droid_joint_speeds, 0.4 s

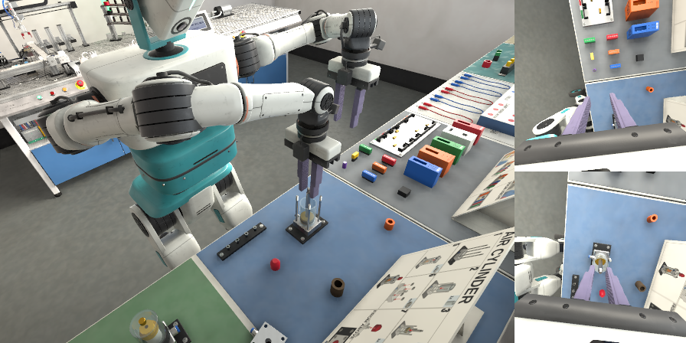R joints 110 -13 -108 78 -66 74 -1, 382 134 156, 0 0 -100, 100 -8 0, 26. L joints 103 84 -84 123 -78 105 -54, 330 374 232, 0 0 -100, 100 -8 0, 46. Torso joints 332. Base. Camera 696 -318 684, -57 51 -65, 71 70 -7

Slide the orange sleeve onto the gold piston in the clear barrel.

[0.24, 0.50, 0.04, 0.64, 0.05, -0.02, 0.09, 0.80, -0.07, -0.82, -0.10, -0.81, -0.15, -0.12, -0.02, 0.64, 0.001, 0.000, 0.000, 0.000]
